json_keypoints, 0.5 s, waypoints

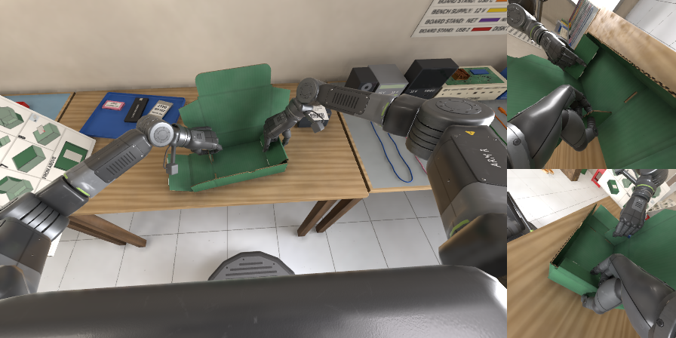R 507 -110 828, 1 -7 -100, -15 99 -7, 27, tips 15 23 124, 16 87 128, 7 44 70, -10 40 63, -22 40 57. L 497 121 824, 29 1 -96, -17 98 -4, 0, tips 16 -37 105, 19 -50 107, 6 -45 62, -10 -43 56, -22 -42 51. Base. Head -3 58. Camera 70 -3 1404, 52 -3 -86, -6 -100 0
{"right": {"points": [505.1, -102.1, 948.0, 510.2, -133.7, 830.0, 503.2, -86.9, 826.6], "thumb": [15.2, 23.2, 123.8], "index": [15.8, 87.3, 128.2], "middle": [6.6, 43.9, 70.4], "ring": [-9.7, 40.4, 62.9], "little": [-21.6, 39.5, 57.0]}, "left": {"points": [461.9, 119.4, 938.5, 495.2, 130.4, 823.3, 498.6, 110.7, 824.1], "thumb": [16.3, -36.6, 105.5], "index": [19.5, -50.5, 107.4], "middle": [6.3, -45.2, 62.1], "ring": [-10.0, -43.0, 55.7], "little": [-21.8, -41.6, 51.4]}, "base": [0.0, 0.0, 0.000], "head": [-0.061, 1.007]}

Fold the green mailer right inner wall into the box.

{"right": {"points": [505.2, -102.5, 945.6, 510.3, -134.3, 827.6, 503.4, -87.8, 824.2], "thumb": [15.2, 22.8, 123.5], "index": [15.4, 91.1, 126.9], "middle": [6.5, 43.8, 70.8], "ring": [-9.7, 40.4, 62.8], "little": [-21.2, 39.5, 57.5]}, "left": {"points": [461.7, 118.9, 938.3, 495.0, 130.2, 823.1, 498.4, 110.1, 823.9], "thumb": [17.8, -53.7, 95.3], "index": [23.4, -33.8, 92.7], "middle": [6.2, -45.2, 62.2], "ring": [-10.1, -43.3, 55.5], "little": [-21.2, -40.7, 52.0]}, "base": [0.0, -0.1, 0.000]}
